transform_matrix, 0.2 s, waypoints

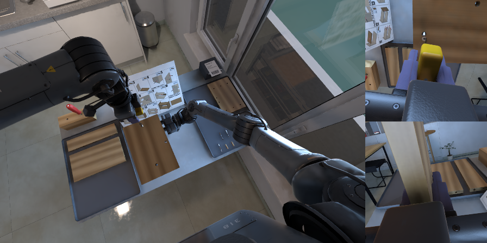R 466 38 207, 0 100 2, 100 0 0, 20. L 465 57 435, -3 0 -100, -99 13 3, 26. Base. Camera 209 -21 961, 30 -13 -94, -40 -92 0
right matrix: 0.003 1.000 -0.003 0.466 -0.021 0.003 1.000 0.038 1.000 -0.002 0.021 0.207; gripper: 0.020
left matrix: -0.130 -0.991 -0.034 0.465 -0.992 0.130 -0.005 0.057 0.009 0.033 -0.999 0.435; gripper: 0.026
base: 0.000 0.000 0.000

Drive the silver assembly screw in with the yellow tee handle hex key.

right matrix: 0.006 1.000 0.001 0.467 -0.010 -0.001 1.000 0.039 1.000 -0.006 0.010 0.206; gripper: 0.000
left matrix: -0.060 -0.998 -0.030 0.464 -0.998 0.060 0.001 0.057 0.000 0.030 -1.000 0.433; gripper: 0.000
